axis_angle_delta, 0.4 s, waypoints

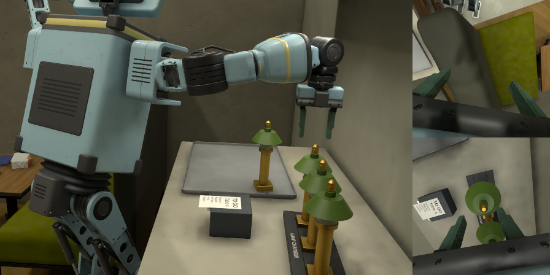R 81 -719 1102, 0 0 -100, 45 -89 0, 58. L 354 249 1213, 0 0 -100, 0 100 0, 110. Base. Camera -955 -1035 1382, 81 51 -28, 54 -84 4

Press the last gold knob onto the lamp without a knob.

right position: -1.7 7.0 3.5; rotation: -0.02 0.00 1.00 10.2; gripper: 8.9
left position: 0.0 0.0 0.0
